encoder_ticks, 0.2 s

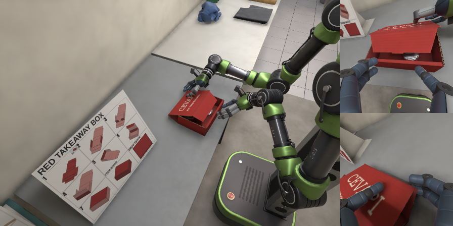R joints 5 5 89 78 -88 51, 582 -66 35, 52 59 -62, 43 -81 -41, 48, tips 0 -33 130, 12 32 131, -12 33 131. L joints -58 -22 135 -14 -70 123, 360 13 91, 72 22 -66, -1 -95 -32, 80, tips 0 49 145, 12 -48 146, -12 -48 147. Torso joints 564. Base. Camera 305 713 847, 28 -58 -76, -90 -43 0
2101,2108,3058,2933,1045,2628,48,0,-33,130,12,32,131,-12,33,131,1391,1797,3580,1890,1250,3450,80,0,49,145,12,-48,146,-12,-48,147,564,0,0,2048

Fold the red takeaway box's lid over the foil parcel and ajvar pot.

2100,2107,3059,2930,1045,2628,48,0,-33,130,12,32,130,-12,32,130,1321,1888,3511,1802,1097,3455,80,0,50,145,12,-48,146,-12,-48,147,564,0,0,2048
